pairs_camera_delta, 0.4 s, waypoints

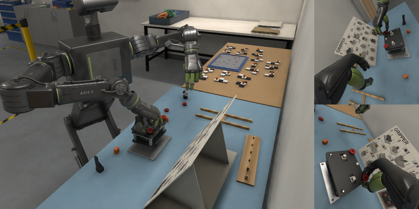R -28 97 921, 2 87 49, 99 -8 11, 17, tips 14 31 124, 24 62 126, 6 63 125, -10 40 60, -21 39 54. L 142 -87 1071, 3 87 49, -2 -49 87, 30, tips 16 -24 124, 23 -69 126, 6 -69 126, -9 -40 66, -21 -39 60. Base. Camera 673, -2 -87 -50

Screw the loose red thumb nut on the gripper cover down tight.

R: position x=+0 y=+1 z=+2 rotation rx=+0.8 ry=+34.7 rz=+19.9 grip=-15 thumb thumb_x=+2 thumb_y=+14 thumb_z=-4 index index_x=-1 index_y=-7 index_z=-2 middle middle_x=+0 middle_y=-8 middle_z=-3 ring ring_x=+0 ring_y=+1 ring_z=-3 little little_x=+0 little_y=+1 little_z=-2 | L: position x=+0 y=+0 z=-1 rotation rx=-0.1 ry=+0.3 rz=+0.3 grip=-1 thumb thumb_x=+0 thumb_y=-1 thumb_z=+0 index index_x=+0 index_y=+1 index_z=-1 middle middle_x=+0 middle_y=+0 middle_z=+0 ring ring_x=+0 ring_y=+1 ring_z=-1 little little_x=+0 little_y=+0 little_z=-1 | base forward=+0 left=+0 turn_left=+0.0
